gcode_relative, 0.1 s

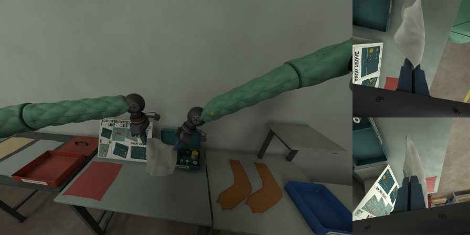R 607 -20 284, 2 46 -89, -100 9 2, 2. L 622 136 317, -1 -9 -100, -98 18 0, 2. Camera 155 -2 720, 87 -4 -49, -5 -100 0

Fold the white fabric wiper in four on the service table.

T1 G91 G1 X-3.1 Y-5.7 Z2.6 A-3.1 B0.1 C-0.9 S0.2
T2 G91 G1 X0.5 Y-0.4 Z-2.6 A0.6 B-0.2 C0.1 S0.2
